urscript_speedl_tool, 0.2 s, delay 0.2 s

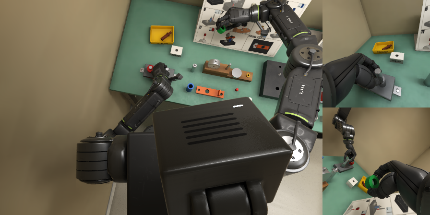R 258 808 463, -50 86 -1, -86 -50 -1, 28, tips 13 17 105, 20 59 105, 5 57 105, -9 36 47, -18 35 43. L 24 931 315, 36 91 22, 54 -1 -84, 9, tips 13 -26 104, 20 -48 105, 6 -48 105, -9 -36 47, -18 -35 43. Base. Camera 1004, 0 99 15, 100 0 0

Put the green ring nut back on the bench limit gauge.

speedl(in_tool([0.020, 0.021, 0.021, 0.07, 0.03, -0.13]), a=5) # right
rq_move(214) # right
set_thumb([0.000, 0.000, 0.000]) # right
set_index([0.000, 0.000, 0.000]) # right
set_middle([0.000, 0.000, 0.000]) # right
set_ring([0.000, 0.000, 0.000]) # right
set_little([0.000, 0.000, 0.000]) # right
speedl(in_tool([0.000, 0.000, 0.000, 0.01, 0.01, 0.03]), a=5) # left
rq_move(255) # left
set_thumb([-0.003, 0.010, 0.005]) # left
set_index([0.000, 0.000, 0.000]) # left
set_middle([0.001, -0.006, 0.005]) # left
set_ring([0.000, 0.000, 0.000]) # left
set_little([0.000, 0.000, 0.000]) # left
set_base([0.000, 0.000, 0.00])
